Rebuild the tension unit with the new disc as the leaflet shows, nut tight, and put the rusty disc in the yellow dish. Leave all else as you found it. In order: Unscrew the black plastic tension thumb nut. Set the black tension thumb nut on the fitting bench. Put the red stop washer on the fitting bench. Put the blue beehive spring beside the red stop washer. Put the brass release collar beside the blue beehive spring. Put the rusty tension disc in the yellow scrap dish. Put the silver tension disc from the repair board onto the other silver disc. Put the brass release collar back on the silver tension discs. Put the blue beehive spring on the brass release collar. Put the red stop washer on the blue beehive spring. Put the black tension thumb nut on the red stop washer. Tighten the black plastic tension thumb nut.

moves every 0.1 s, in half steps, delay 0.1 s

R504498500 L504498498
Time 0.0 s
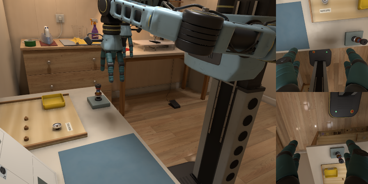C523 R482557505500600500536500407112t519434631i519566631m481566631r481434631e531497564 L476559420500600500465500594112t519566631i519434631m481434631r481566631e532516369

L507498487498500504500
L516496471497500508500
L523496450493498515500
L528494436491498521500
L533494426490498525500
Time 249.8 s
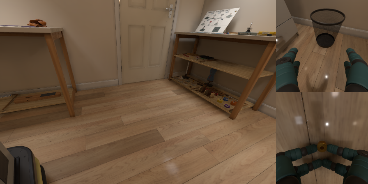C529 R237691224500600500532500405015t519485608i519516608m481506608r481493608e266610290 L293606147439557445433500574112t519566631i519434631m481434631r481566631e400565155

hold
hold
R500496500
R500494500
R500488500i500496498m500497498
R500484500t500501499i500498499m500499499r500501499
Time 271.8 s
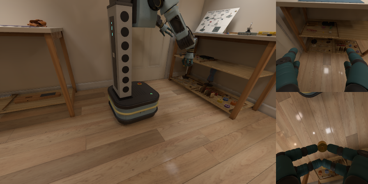C529 R616570512500600500495500600015t519485608i519517609m481506608r481493608e575509448 L585505602574557537545500411112t519566631i519434631m481434631r481566631e481464622

R500438500e502446502 L498436500e500444500
R500430500e502440500 L498430498e500440500
R500430498e502440500 L498428498e500438500
R500434498e502440500 L500434498e502440500
R500440498e500442502 L500440498e502442500
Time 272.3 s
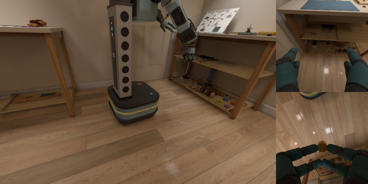C529 R616558512500600500495500600015t519485609i519516609m481506608r481493608e575499447 L585493602574557537545500410112t519566631i519434631m481434631r481566631e480454622

R500442498e500442502 L500442498e502444500
R498440498e500442502 L498440498e502442500
R498440498e502440502 L498438498e502442500
R498438498e502440502 L498438498e502440500
R500440500e502440502 L500440498e502442500
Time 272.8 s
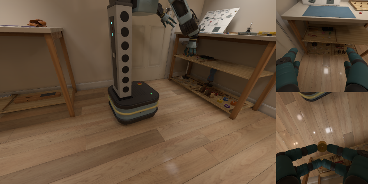C529 R616547512500600500495500600015t519485609i519516609m481506608r481493608e575488447 L585481602574557537545500411112t519566631i519434631m481434631r481566631e481443622

R500442500e500442502 L500442500e502444500
R500444500e501442504 L500444500e502444500
R500442498e500442502 L498442498e502444500
R498442498e500442502 L498440498e502442500
R498442498e500442502 L498442498e502442500
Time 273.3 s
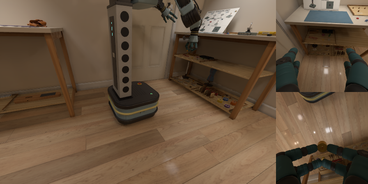C529 R616535512500600500495500600015t519485609i519516609m481506608r481493608e576477447 L585470602574557537545500411112t519566631i519434631m481434631r481566631e481432622

R498446498e498442502 L500446498e502444500
R500456498e499446504 L500456498e502448500
R500470498 L500470498
hold
hold
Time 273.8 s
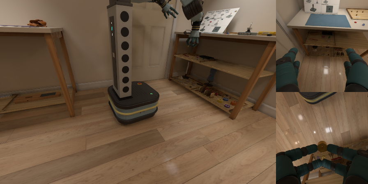C529 R616527512500600500495500600015t519485609i519516609m481506608r481493608e575466448 L585462602574557537545500411112t519566631i519434631m481434631r481566631e481422622

hold
hold
R501486494500496500500
R502476488500492500500
R503464481500488500500
R505456477500486500500
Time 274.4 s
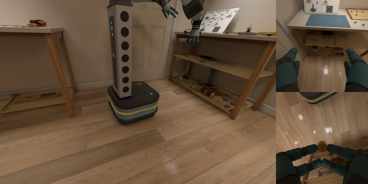C529 R616525512500600500493500600015t519485609i519516609m481506608r481493608e576465447 L586461602574557537545500411112t519566631i519434631m481434631r481566631e481421622

R506450475500484500500
R506446473500482500500 L498498498
R508442471500482500500i500496498
R506440469500480500500t500502499m500497498r500503498
R505438465500478500500i500495497
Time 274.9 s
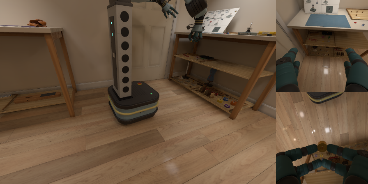C529 R617516507500600500483500598015t519485609i519516609m481506608r481493608e578463441 L586461602574557537545500411112t519566631i519434631m481434631r481566631e481421622

R503436463500476500500t500503499r500504498
R504432461500476500500m500496497e523464460
R506428459498476502500
R504428459498474502500
R504428459498474502500e523460462
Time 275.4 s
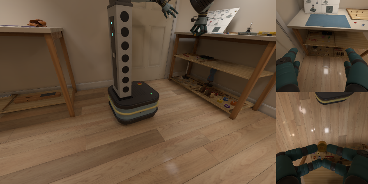C529 R619504500501600500468500595014t519485609i519516608m481506608r481494608e581458434 L585461602574557537545500411112t519566631i519434631m481434631r481566631e481420622

R502428461500474500500e527452460
R502424461500472500500e532438455
R500424462500472500500e530434453
R496424460498472502500e526432454
R492428457498472502500e517434453
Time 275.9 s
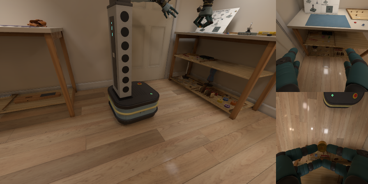C529 R619490493501600500451500587014t519485609i519516608m481506608r481494608e586449425 L586461602574557537545500411112t519566631i519434631m481434631r481566631e481420622

R485430456498474502500
R479432454500474502500e505440451
R471434456500474502500
R467438456500474502500
R465442457500476502500
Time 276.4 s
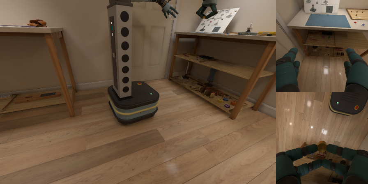C529 R617476485501600500436501577014t519485609i519516608m481506608r481494608e588437416 L586461602574557537545500410112t519566631i519434631m481434631r481566631e481420622

R464446459500476502500
R462448461498478500500
R462450463498478500500
R465452465498480500500
R467456466500482502500
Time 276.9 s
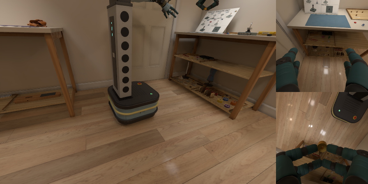C529 R610466477501600500425501566014t519485609i519516608m481506608r481494608e585430407 L586461602574557537545500411112t519566631i519434631m481434631r481566631e481420622

R467462468500484502500
R470464472500484502500
R473470478500486502500
R482478484
Ri500496498m500497498r500503498
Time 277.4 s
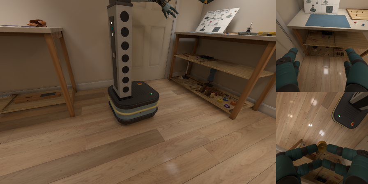C529 R604458471501600500418501557014t519485609i519516608m481506608r481494608e582424401 L586461602574557537545500411112t519566631i519434631m481434631r481566631e481420622

Rt500502499i500498499m500498499r500502499
Rt500501499m500499499r500501499
hold
hold
B501500500
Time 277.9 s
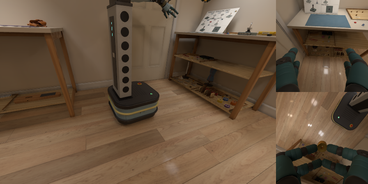C529 R603457470500600500417500555015t519485609i519516609m481506608r481493609e581423400 L586461602574557537545500411112t519566631i519434631m481434631r481566631e481421622

B505500500
B512500499
B518500499
R502500502 B525500498
B530500498
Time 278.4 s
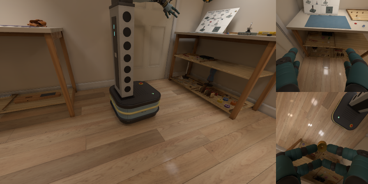C529 R608457472500600500417500556015t519485609i519516609m481506608r481493608e585423402 L591461604574557537544500410112t519566631i519434631m481434631r481566631e485421624

B536500497
B541501497
B546501496
B550500496
B555500496
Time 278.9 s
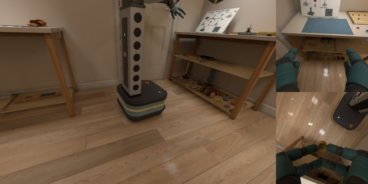C529 R626457481500600500418500557015t519485609i519516609m481506608r481493608e601423410 L610461612574557536543500410112t519566631i519434631m481434631r481566631e503421633

B558500496
B561500495
B563500495
B565500495
B565500495
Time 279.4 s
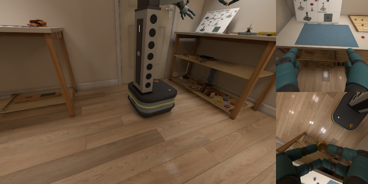C529 R654457492500600500418500558015t519485609i519516609m481506608r481493608e627423421 L640461624575557535542500409112t519566631i519434631m481434631r481566631e533421646

B566500495
B566500495
B565500495
B563500495
B562500495
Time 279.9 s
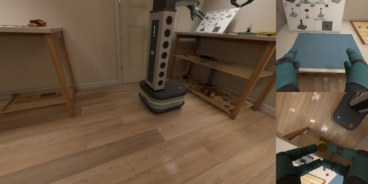C529 R685457504500600500420500559015t519485609i519516609m481506608r481493608e656423434 L674461636575557533540500408112t519566631i519434631m481434631r481566631e566420660

B559500495
B556501496
B551501496
B547500497
B543500497
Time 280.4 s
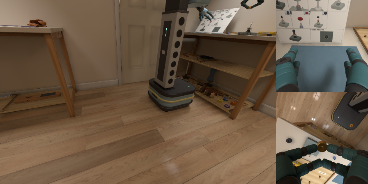C529 R711457514500600500421500561015t519485609i519516609m481506608r481493608e682423444 L702462646576557532539500408112t519566631i519434631m481434631r481566631e596420672

B538500497
B532500497
B526500498
B520500499
B514500499
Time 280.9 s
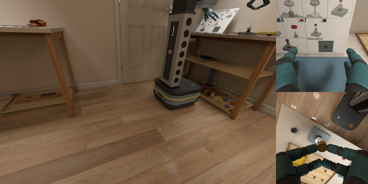C529 R727457520500600500421500561015t519485609i519516609m481506608r481493608e698423451 L719461652576557531538500407112t519566631i519434631m481434631r481566631e614420680

B508500499
hold
hold
hold
R502504502
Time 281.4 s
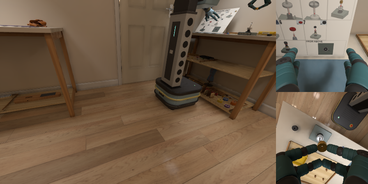C529 R729457521500600500421500562015t519485609i519516609m481506608r481493608e702423452 L721461653576557531538500407112t519566631i519434631m481434631r481566631e618420681

R507512503
R509522507
R512530510
R514538512
R518546514
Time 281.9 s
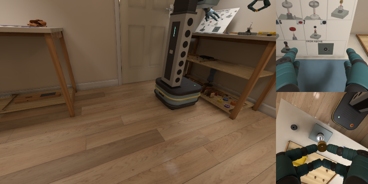C529 R731460522500600500421500561015t519485609i519516609m481506608r481493608e702424453 L722461653576557531538500407112t519566631i519434631m481434631r481566631e619421681

R518550514
R516550512
R511546508t500502498i500496498m500497498r500503498
R509542507t500503499
R505536503t500503499m500496498r500504498
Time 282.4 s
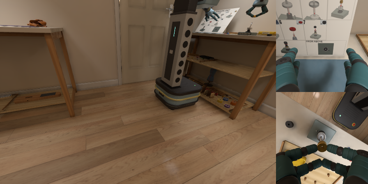C529 R734470524500600500421500561015t519485608i519516609m481506608r481493608e703428455 L722461653576557531538500407112t519566631i519434631m481434631r481566631e619420681

R500530502i500495497
R500520500i500496498m500497498r500503498
Rt500501499i500497499m500498499r500502499
Ri500498499m500499499r500501499
R498502498
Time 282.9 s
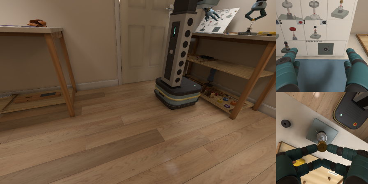C529 R735475524500600500421500562015t519485609i519516609m481506609r481493609e703430455 L722461653576557531538500407112t519566631i519434631m481434631r481566631e619420681

hold
hold
hold
R500502500
R500504502
R500506502
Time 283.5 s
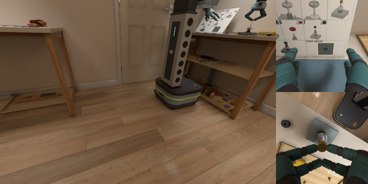C529 R735475524500600500421500562015t519485609i519516609m481506609r481493609e703430455 L722461653576557531538500407112t519566631i519434631m481434631r481566631e619420681

R500506502
hold
hold
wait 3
R500502500
hold
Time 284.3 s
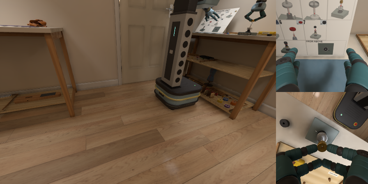C529 R735476525500600500421500561015t519485609i519516609m481506609r481493609e703430456 L722461653576557531538500407112t519566631i519434631m481434631r481566631e619420681

R500504500
hold
R498504498
R498504500
R498504500
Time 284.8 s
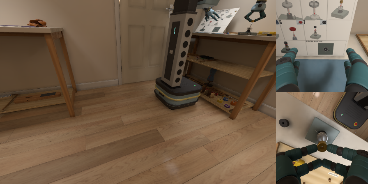C529 R736477525500600500421500561015t519485609i519516609m481506609r481493609e703431456 L722461653576557531538500407112t519566631i519434631m481434631r481566631e619420681

R498504500
hold
R498502498
R498504498
hold
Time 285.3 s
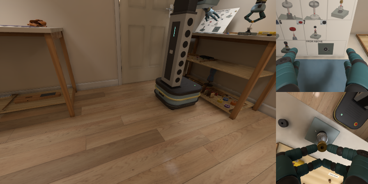C529 R736478525500600500421500561015t519485609i519516609m481506609r481493609e703431456 L722461653576557531538500407112t519566631i519434631m481434631r481566631e619420681

R498504498
R500504498
hold
hold
hold
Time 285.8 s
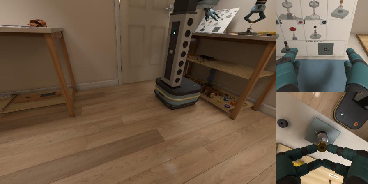C529 R736479525500600500421500561015t519485609i519516609m481506609r481493609e703431456 L722461653576557531538500407112t519566631i519434631m481434631r481566631e619420681

hold
R498500500
R498504500
R498508500
R498510498
R498512498
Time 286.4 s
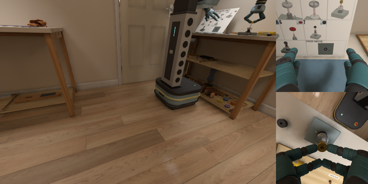C529 R736479525500600500421500562015t519485609i519516609m481506609r481493609e703431456 L722461653576557531538500407112t519566631i519434631m481434631r481566631e619420681

R500514498
R500514500
R498514498
R498512498
R498512498
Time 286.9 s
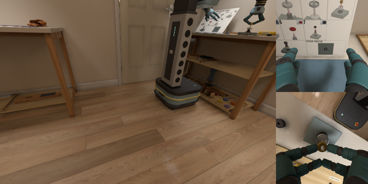C529 R736482525500600500421500562015t519485609i519516609m481506609r481493609e702432456 L722461653576557531538500407112t519566631i519434631m481434631r481566631e619420681

R500514500
R500514500
R498512500
R498510500t500501500i500496498
R498510500
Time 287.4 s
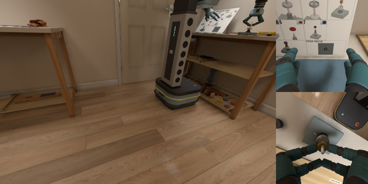C529 R736485525500600500421500562015t519485609i519516609m481506609r481493609e702433456 L722461653576557531538500407112t519566631i519434631m481434631r481566631e619420681

R498508498
R498506498
R498504498
hold
hold
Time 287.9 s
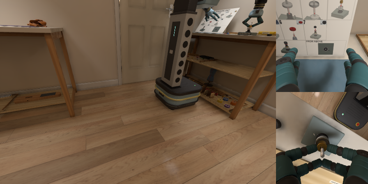C529 R736486525500600500421500562015t519485609i519516609m481506609r481493609e702433456 L722461653576557531538500407112t519566631i519434631m481434631r481566631e619420681

hold
Ri500498498
Rt500501500i500499500m500499500r500501500
Rt500499500i500501500m500501500r500499500
Rt500497500i500503500m500504500r500496500
Rt500494500i500505500m500506500r500494500
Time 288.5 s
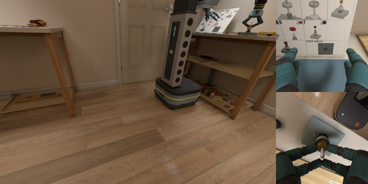C529 R736487525500600500421500562016t519484609i519517609m481507609r481493609e702433456 L722461653576557531538500407112t519566631i519434631m481434631r481566631e619420681

Rt500490501i500511501m500517500r500484500
Rt500494500i500507500
Ri500503500m500511500
Rr500495500
hold
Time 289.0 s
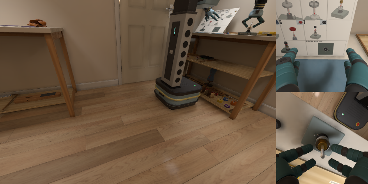C529 R736487525500600500421500562034t519475610i519525610m481523609r481477609e702433456 L722461653576557531538500407112t519566631i519434631m481434631r481566631e619420681

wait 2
R498494500t500499500m500501500
R498488500
R498480500
R498474500
R498466500i500501500
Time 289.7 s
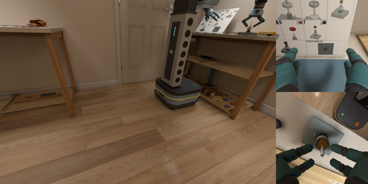C529 R736485525500600500421500561034t519475609i519525610m481525609r481475609e702433456 L722461653576557531538500407112t519566631i519434631m481434631r481566631e619420681

R496460501
R496452503
R497450505
R494458513
R492470525
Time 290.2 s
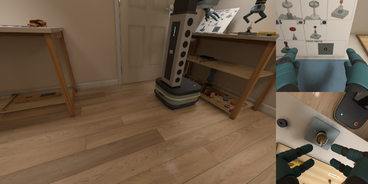C529 R735478525500600500421500562034t519475609i519525610m481525609r481475609e703431456 L722461653576557531538500407112t519566631i519434631m481434631r481566631e619420681

R484482543
R478490558
R473494567
R472500569e534522556
R472506569e532514554
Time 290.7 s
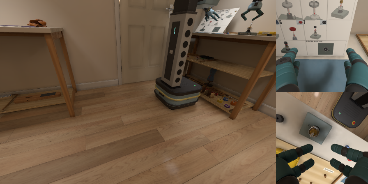C529 R733474533500600500421500562034t519475609i519525610m481525609r481475609e707435463 L722461653576557531538500407112t519566631i519434631m481434631r481566631e619421681

R471514567
R469522565e528510551
R471530563e525508547
R472534559
R475536554
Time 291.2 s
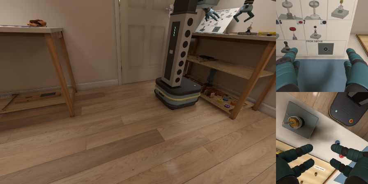C529 R727477546500600500421500562034t519475609i519525610m481525609r481475609e713438473 L722461653576557531538500407112t519566631i519434631m481434631r481566631e619421681

R477536550
R480536543
R483538537
R486538530
R490540526
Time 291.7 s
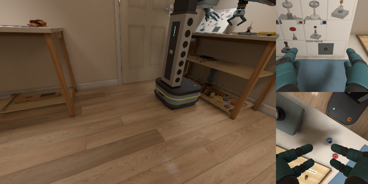C529 R723484556500600500421500561034t519475609i519525610m481525609r481475609e715441481 L722461653576557531538500407112t519566631i519434631m481434631r481566631e619421681

R491540523
R493538519
R492534515
R492528511
R495522509500498498500
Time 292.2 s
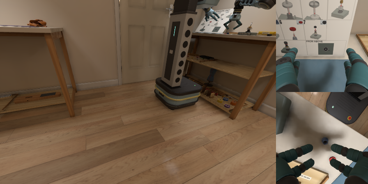C529 R722492561500600500421500561034t519475609i519525610m481525609r481475609e715445485 L722461653576557531538500407112t519566631i519434631m481434631r481566631e619421681

R495514505
hold
hold
hold
hold
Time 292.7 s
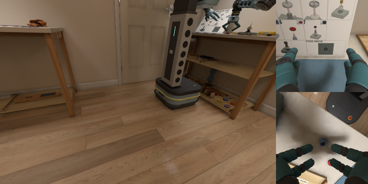C529 R721495562501600500421501561034t519475609i519525610m481525609r481475609e714446486 L722461653576557531538500407112t519566631i519434631m481434631r481566631e619421681

R500502500
R498506500
R498512500
R496514501
R496514501
R496514501
R496514501
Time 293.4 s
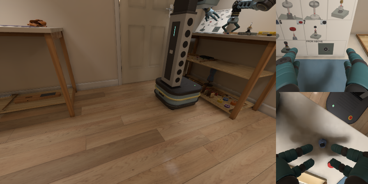C529 R721497562501600500421501561034t519475609i519525610m481525609r481475609e714447486 L722461653576557531538500407112t519566631i519434631m481434631r481566631e619421681

R498514498
R498512498
hold
R498506498
hold
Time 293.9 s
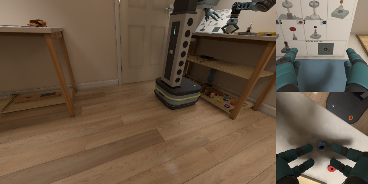C529 R721499562501600500421501561034t519475609i519525610m481525609r481475609e713448486 L722461653576557531538500407112t519566631i519434631m481434631r481566631e619421681

R500504498
R500504498
R500504500
R498504500
R498504500
